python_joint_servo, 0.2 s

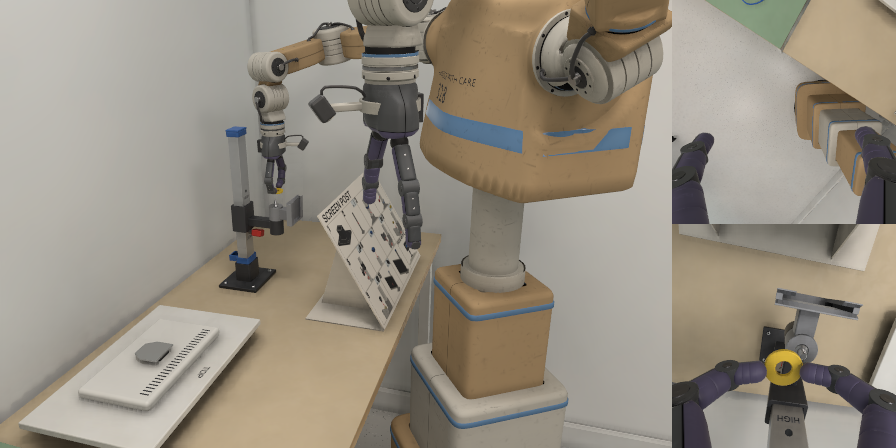R joints 85 60 -97 92 -79 -3 58, 372 -436 1013, 0 0 -100, 43 90 0, 27, tips 0 -22 129, 0 21 131. L joints -26 146 27 114 -55 38 -117, 351 347 1225, 0 0 -100, 0 -100 0, 126, tips 0 75 146, 0 -74 147. Torso joints 663. Base. Camera 558 925 1447, -23 -91 -36, -97 25 -3
right.servo_j([1.492, 1.050, -1.693, 1.607, -1.373, -0.050, 1.004])
right.gripper.move(0.027)
right.move_thumb(0.000, -0.022, 0.129)
right.move_index(0.000, 0.021, 0.131)
left.servo_j([-0.450, 2.553, 0.468, 1.993, -0.952, 0.662, -2.034])
left.gripper.move(0.126)
left.move_thumb(0.000, 0.075, 0.146)
left.move_index(0.000, -0.074, 0.147)
torso.move(0.663)
base.move(0.000, 0.000, 0.000)

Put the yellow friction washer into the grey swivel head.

right.servo_j([1.543, 1.010, -1.762, 1.618, -1.349, -0.029, 1.068])
right.gripper.move(0.012)
right.move_thumb(0.000, -0.020, 0.128)
right.move_index(0.000, 0.016, 0.129)
left.servo_j([-0.447, 2.554, 0.468, 1.991, -0.954, 0.666, -2.035])
